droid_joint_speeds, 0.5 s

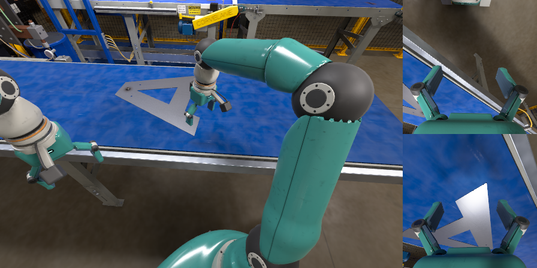R joints 6 11 93 -19 68 -8, 471 -328 71, 11 3 -99, -12 99 2, 96. L joints -31 26 78 -17 86 33, 461 57 131, 0 -1 -100, 0 100 -1, 96. Torso joints 430. Head -39 50. Camera 121 -49 503, 50 -41 -76, -63 -78 0

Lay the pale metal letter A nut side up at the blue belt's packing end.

[-0.11, 0.56, -0.67, 0.07, -0.06, -0.14, 0.00, 0.23, -0.38, 0.24, -0.04, 0.07, -0.26, 0.00, 0.000, 0.00, 0.00]
